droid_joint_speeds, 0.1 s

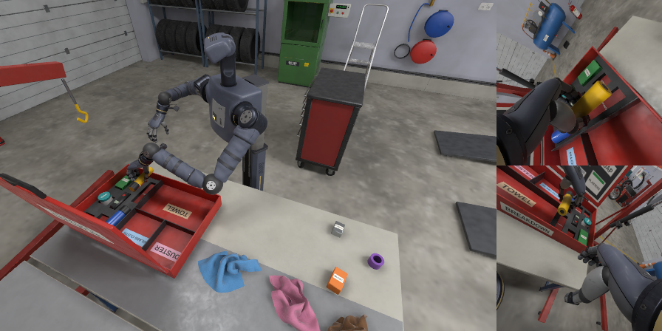R joints -20 66 16 144 59 -70 22, 366 -280 183, 0 0 -100, 92 39 0, 79, tips 15 -1 124, 21 94 126, 4 94 125, -13 95 122, -27 93 108. L joints 46 9 -50 93 34 -76 -6, 563 -47 138, 18 11 -98, -53 85 0, 28, tips 15 -24 124, 20 -66 125, 4 -68 125, -13 -66 122, -28 -65 110. Torso joints 754. Base. Camera 606 938 982, -43 -60 -67, -82 58 1

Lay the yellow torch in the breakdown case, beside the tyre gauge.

[0.02, 0.01, -0.03, 0.00, -0.01, 0.00, 0.01, 0.17, 0.000, 0.000, 0.000, 0.000, 0.000, 0.000, 0.000, 0.000, 0.000, 0.000, 0.000, 0.000, 0.000, 0.000, 0.000, -0.07, -0.12, -0.08, -0.33, -0.10, 0.28, -0.07, 0.86, 0.000, 0.000, 0.000, 0.000, 0.000, 0.000, 0.000, 0.000, 0.000, 0.000, 0.000, 0.000, 0.000, 0.000, 0.000, 0.000, 0.000, 0.000, 0.00]
